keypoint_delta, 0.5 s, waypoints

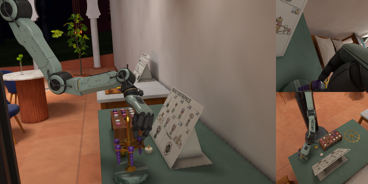R -14 432 1028, -21 95 -23, 68 -3 -73, 8, tips 19 37 149, 21 75 150, 9 53 81, -13 50 72. Camera 594, -1 23 97, 100 5 0

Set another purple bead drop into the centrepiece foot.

R499503501506500495495501506t500503500i500497500m500500500r500500500
